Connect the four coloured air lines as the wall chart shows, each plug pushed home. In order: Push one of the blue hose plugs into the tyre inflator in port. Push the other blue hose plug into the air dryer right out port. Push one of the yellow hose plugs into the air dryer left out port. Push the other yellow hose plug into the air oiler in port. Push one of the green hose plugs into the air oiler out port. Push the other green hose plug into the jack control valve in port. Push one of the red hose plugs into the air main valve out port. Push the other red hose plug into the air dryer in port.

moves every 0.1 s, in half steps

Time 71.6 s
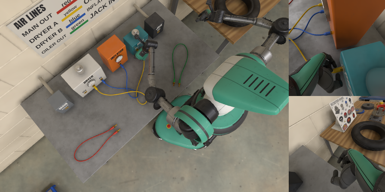C576 R596799463437577511550529581013t518527606i517567607m507544574r490540566l478539559e689738399 L496829412497581558558454567012t517472607i517434607m507457572r490460565l479461559e519781317

L532452467499514501500t500501500r500500502l500500501
L544444456499528504500t500499499i500501500
L550456453497550506500r500500499
L547476459497568506500e457510435
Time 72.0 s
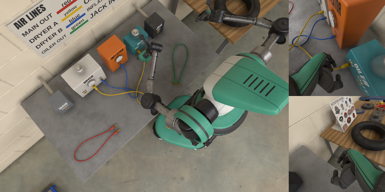C576 R596799463437577511550529582013t518527606i517567607m507544574r490540566l478539559e688738399 L504819404506582557571456555013t517473606i517433607m507457574r490460567l479461559e513785307

L540490466497576509500e457502438
L535494472497578509500e460496440
L532496475499578510500
L530496476500578508500
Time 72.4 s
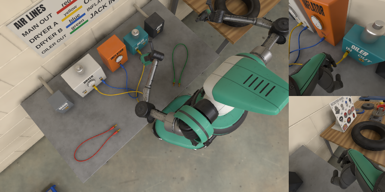C576 R596799463437577511550529582013t518527606i517567607m507544574r490540566l478539559e688738399 L512818398529584546592462510013t517473606i517433607m507457574r490460566l479461559e505785295

L532498475503578508500
L533498476504578507500
L532498478506578505500
L529498478506576505500e478484462
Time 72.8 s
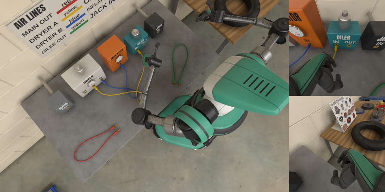C576 R596799462437577511550529582013t518527606i517567607m507544574r490540566l478539559e689738399 L520818392545585527585468458013t517473606i517433607m507457574r490460566l479461559e501783285

L529498478509576505500e481482468
L531500479509576505500
L532500478509576503500
L532500478510576501500
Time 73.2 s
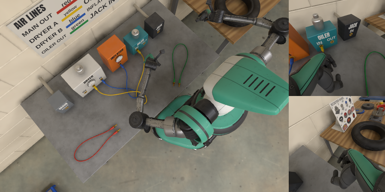C576 R596799462437577511550529582013t518527606i517567607m507544574r490540566l478539559e688738399 L527818387551586505551474418013t517473606i517433607m507457574r490460566l479461559e497780280

L531500479510576501500
L532500481508578500500
L533502482508578497500
L533502479508576497500
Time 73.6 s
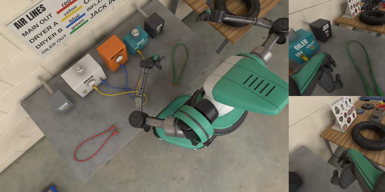C576 R596799462437577511550529581013t518527606i517567607m507544574r490540566l478539559e688738399 L533818382548586482500480402013t517473606i517433607m507457574r490460566l479461559e498780282

L535502481508576497500
L536504479507578496500
L536504479507578493500
L535504478505576491500
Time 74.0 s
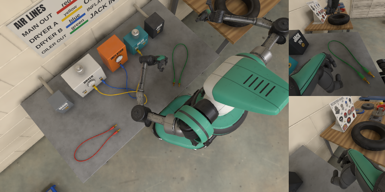C576 R596799462437577511550529581013t518527606i517567607m507544574r490540566l478539559e688738399 L540819376536586464448487416013t517473606i517433607m507457574r490460566l479461559e501781291

L535504478504576493500
L535506478504578493500
L536506479503578491500
L538508478500576492500
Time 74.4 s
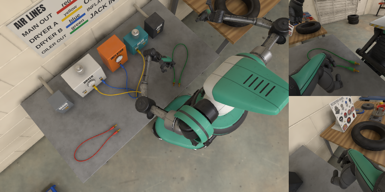C576 R596799462437577511550529581013t518527606i517567607m507544574r490540566l478539559e688738399 L547820372518586451411493456013t517473606i517433607m507457574r490460566l479461559e507780304

L540512475500574492500e534480560
L542518473500570492500e527468556
L540530472498560493500e525474546
L537540472498546496500
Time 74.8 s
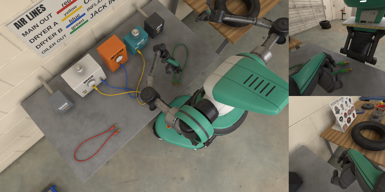C576 R596799463437577511550529581013t518527606i517567607m507544574r490540566l478539559e688738399 L554824366497585447400499504013t517473606i517433607m507457574r490460566l479461559e514776315

L529542478499526499500
L521536487499510499500
L510522493500502500500
hold
